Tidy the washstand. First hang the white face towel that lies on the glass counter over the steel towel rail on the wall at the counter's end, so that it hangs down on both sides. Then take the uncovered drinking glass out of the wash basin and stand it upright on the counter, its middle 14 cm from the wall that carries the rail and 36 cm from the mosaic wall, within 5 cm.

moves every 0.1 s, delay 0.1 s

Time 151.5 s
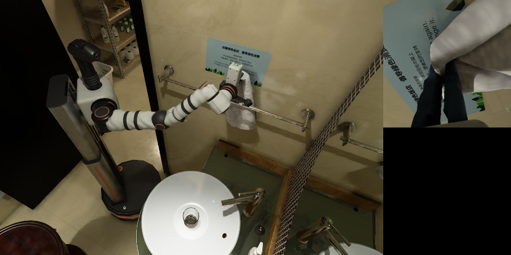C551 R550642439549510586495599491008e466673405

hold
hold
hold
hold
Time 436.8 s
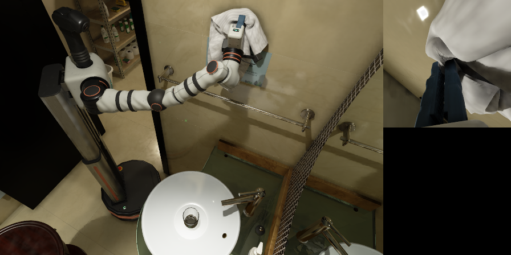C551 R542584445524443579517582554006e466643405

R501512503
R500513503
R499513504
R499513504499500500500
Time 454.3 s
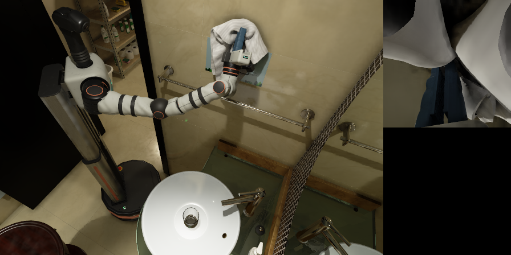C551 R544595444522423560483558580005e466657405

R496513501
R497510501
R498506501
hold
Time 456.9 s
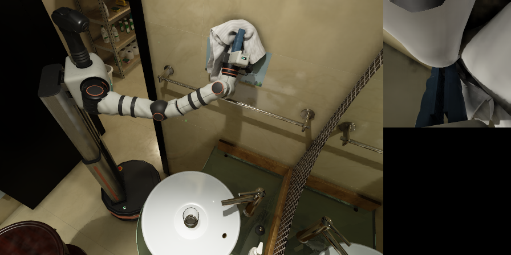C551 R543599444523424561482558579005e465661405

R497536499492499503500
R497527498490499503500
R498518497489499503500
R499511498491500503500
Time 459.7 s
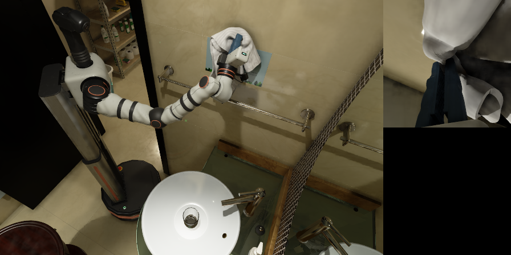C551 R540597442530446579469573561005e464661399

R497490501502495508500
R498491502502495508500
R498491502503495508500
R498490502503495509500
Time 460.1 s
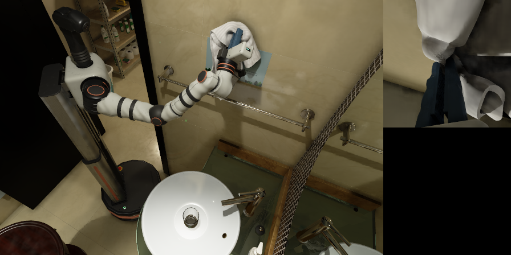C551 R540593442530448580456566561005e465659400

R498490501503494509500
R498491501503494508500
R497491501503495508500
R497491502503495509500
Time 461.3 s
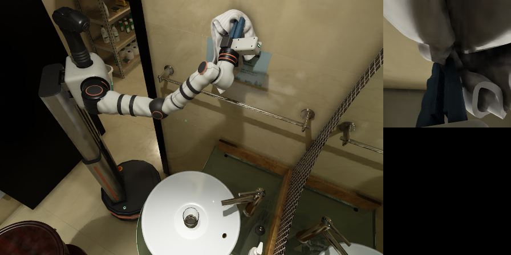C551 R540583443529441576428539558005e466653403

R499496503507499499500
R499496502507499499500
R499496502506499499500
hold
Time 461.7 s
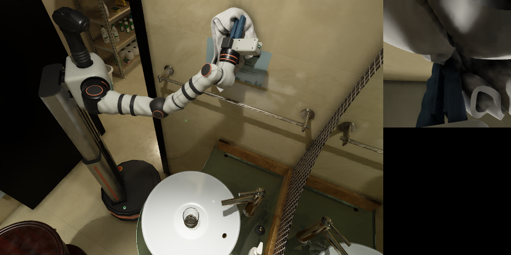C551 R541582444527433569428534561005e466653405

R498498502501500500500
hold
hold
hold
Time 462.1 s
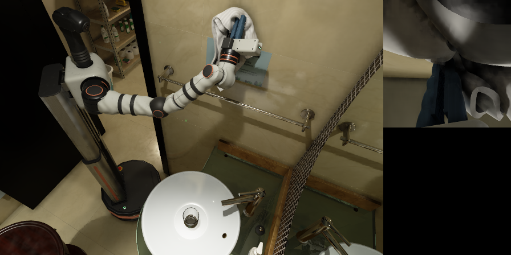C551 R541582444526432568428533561005e466653405

hold
hold
hold
R498499502502500500500
R497500503503499500500
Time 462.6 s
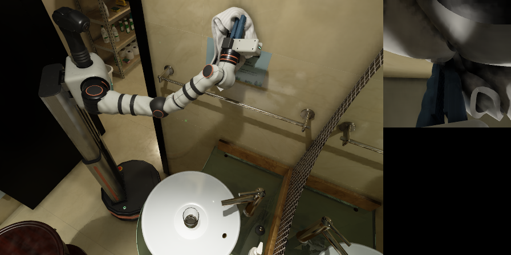C551 R541582444526431568428533561005e466653405

R497500504504498500500
R497500504505499500500
R498501504505499500500
R498500504505498500500
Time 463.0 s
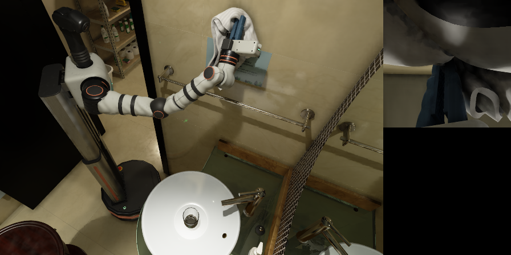C551 R541583444525427564427529562005e466655406

R497499504504498500500
R497500504504499500500
hold
hold
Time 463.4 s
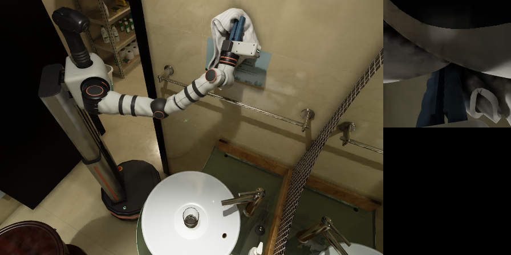C551 R540583445524424560426526562005e466656406

R498499503501499500500
hold
hold
hold
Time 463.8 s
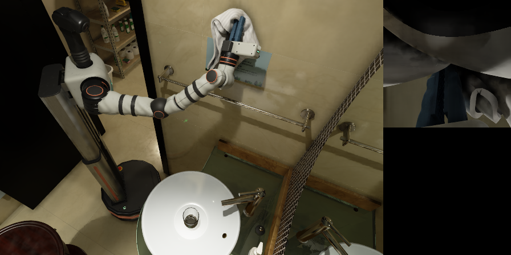C551 R540583445524423559426525562005e466656407

hold
hold
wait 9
R497506504
R497514504
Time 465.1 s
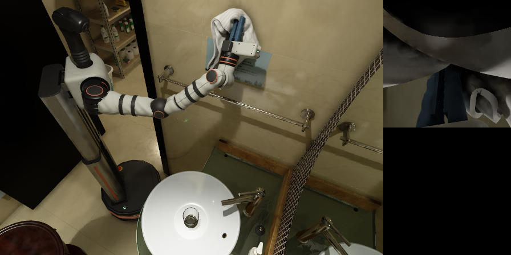C551 R540584445524423559426525562005e466657406

R498517503
R498516502499500499500
R499517502
R499518501
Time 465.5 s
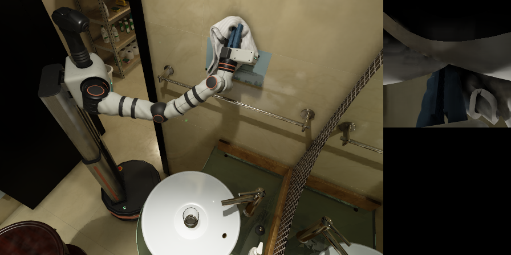C551 R540591445523423560426527562005e465662405

R499517501
R499514501
R499508502
hold
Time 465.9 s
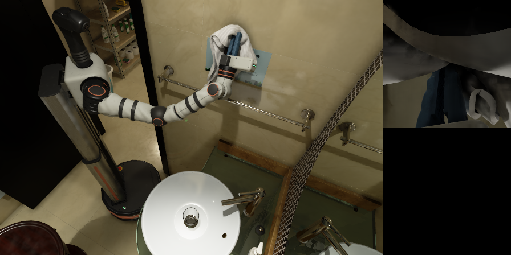C551 R540597445523423560426527562005e464665404

hold
hold
hold
hold
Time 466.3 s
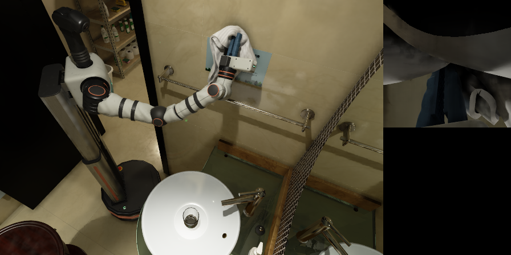C551 R540598445523423560426527562005e464665404

hold
hold
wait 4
R499506502499502499500
R500513502498504497500
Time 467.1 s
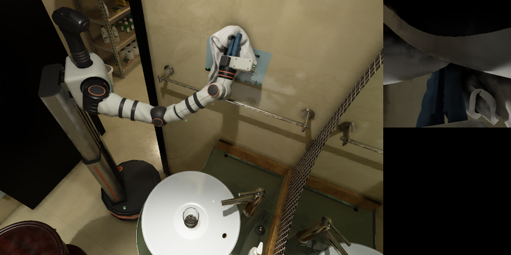C551 R540598445523424560427527562005e464666404

R500515501497505497500
R501514501496506496500
R500513501494507495500
R500511501493508494500
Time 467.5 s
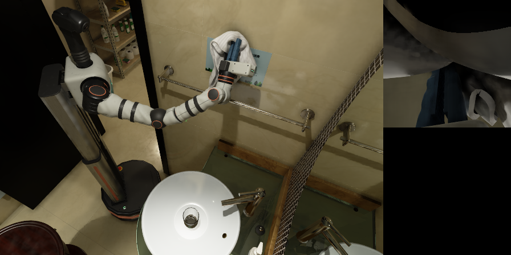C551 R541604445524425562433534566005e463669402

R500510500492509493500
R500511500492510493500
R500510500491510493500
R501509500491509493500
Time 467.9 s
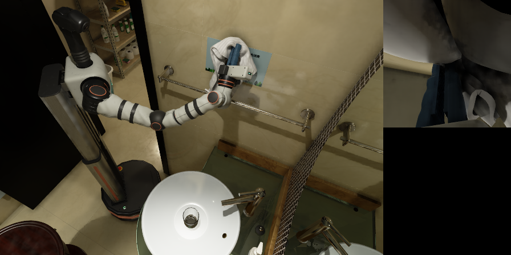C551 R542610444526431567447548570005e463670400

R501509499490509493500
R502509499488509493500
R502508499487509493500
R502508499487509493500
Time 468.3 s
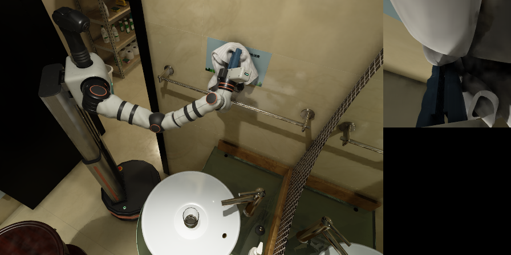C551 R543614443529440574462564567005e462670398

R501509498487509493500
R501508498487509493500
R501508497487509493500
R501508497487508493500
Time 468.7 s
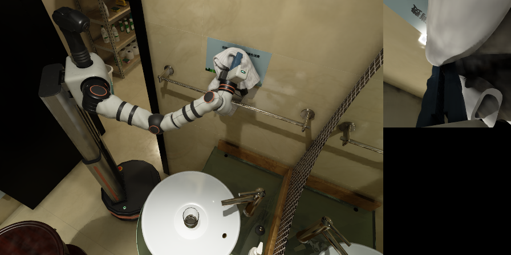C551 R545618442534452581478579557005e462670396

R502508496486507494500
R502507496485506494500
R502507496485506494500
R502506496485506495500
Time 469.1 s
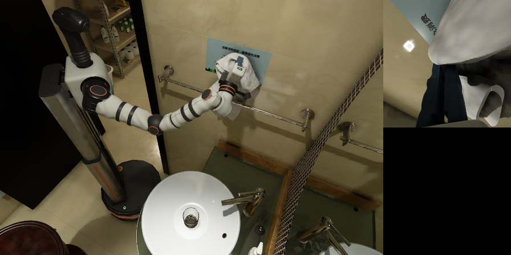C551 R546622439539466586491591540005e462668395

R502506496485507495500
R501506496486506495500
R501505497488505496500
R501504498491504497500
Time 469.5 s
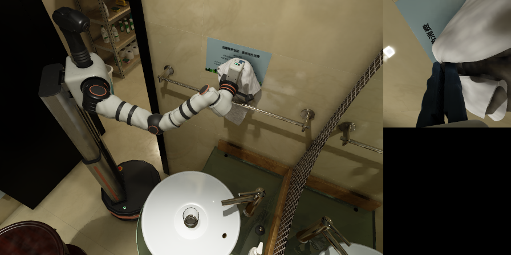C551 R548625437545482587501598520005e462667395

R499502500
R498500501499500499500
hold
hold
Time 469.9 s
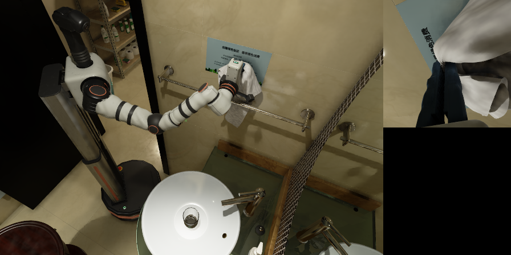C551 R549626436547486587503599514005e462667395

hold
hold
hold
hold
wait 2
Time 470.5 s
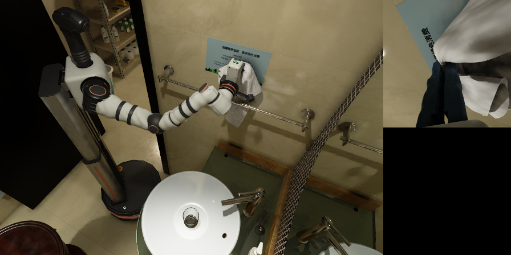C551 R549626437547486587503599515005e462667395

hold
hold
hold
R494496493497501500500
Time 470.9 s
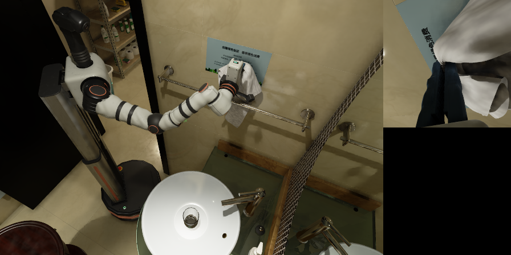C551 R549626437547486587503599515005e462667395

R490492484494502501500
R487489478493502501500
R485488477492501501500
R486491476492501502500
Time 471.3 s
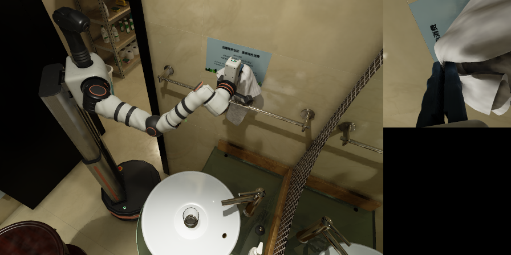C551 R544623427549495587501600505005e461664389

R486495476492501503500
R486499476491501504500
R485503475491500504500
R485507474491500505500
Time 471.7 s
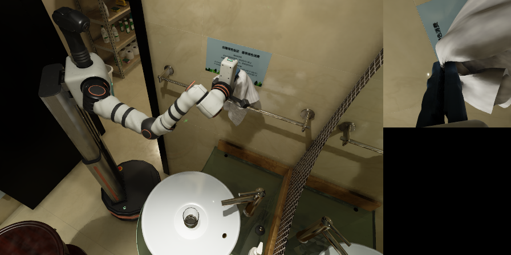C551 R539622416550508586496600492005e458660382

R486511474491500505500
R487517478491500505500
R488523482491499505500
R491526483492499505500
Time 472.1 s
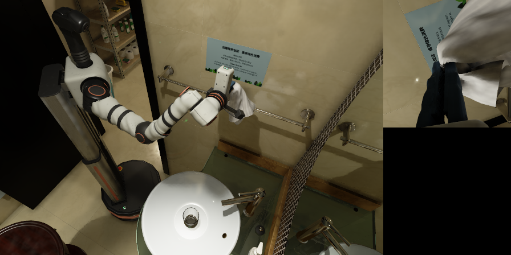C551 R534630406549523584489597480005e455659376

R493527484492500505500
R493527486493500504500
R493527488493500504500
R493527490493500504500
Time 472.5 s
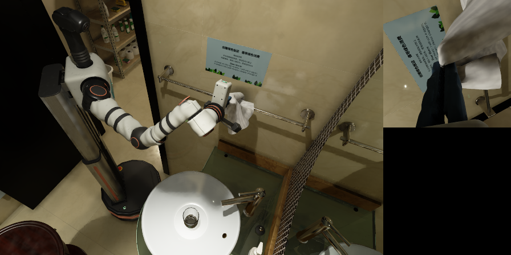C551 R532642399547534581483594470005e451662371

R494528491494500503500
R495529493495500503500
R495529494495500503500
R495526495496500502500
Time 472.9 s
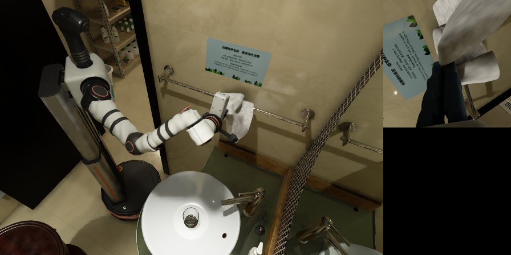C551 R530655395546543578479590463005e446664367

R496521496497500502500
R497511498
hold
hold
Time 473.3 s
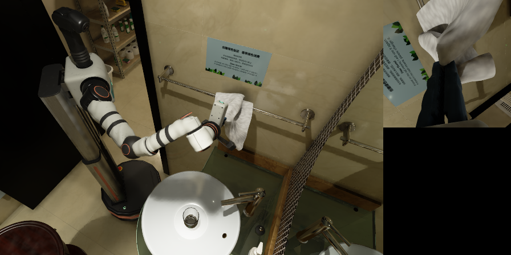C551 R530661393545545577477589461005e444666365

R498499501499500500500
hold
hold
hold
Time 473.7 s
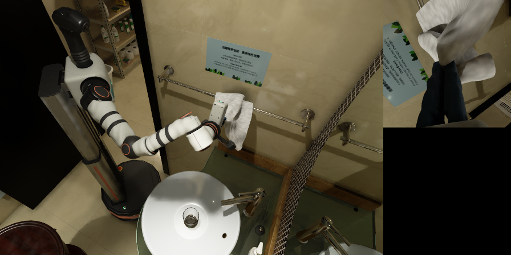C551 R530661393545545577477589461005e444665365

hold
hold
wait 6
R501492505501500499500
R503485510503500498500
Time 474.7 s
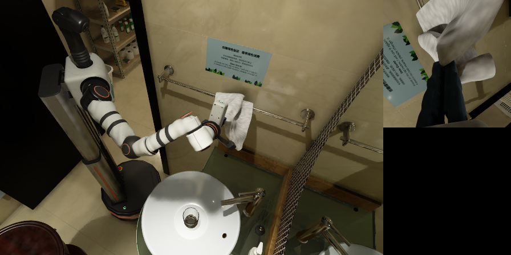C551 R530660394545545577477589461005e444665366

R504481513504499498500
R505480513504500498500
R506478513504500498500
R505477513504500497500
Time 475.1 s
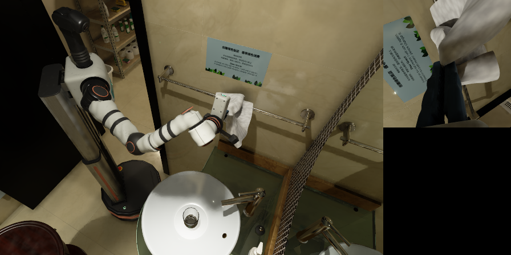C551 R532652399546539580480592466005e450664371

R506480514504500497500
R506483515505500497500
R506486516505500497500
R506489516505500497500
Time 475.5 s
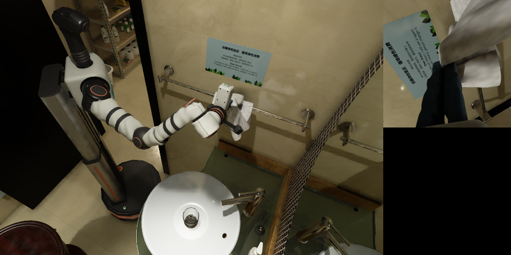C551 R536644404547532582484595472004e454663376

R505490516505500497500
R504491513504501497500
R501494508
R498497503501500499500
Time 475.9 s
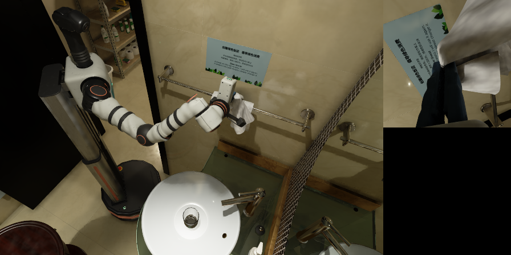C551 R539641410549526584487597478004e455664378

hold
R498499500
hold
hold
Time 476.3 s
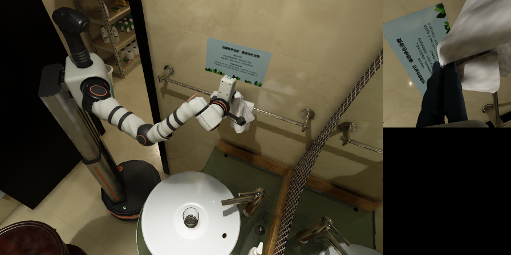C551 R538640410548525584487597478004e455664378

hold
hold
hold
hold
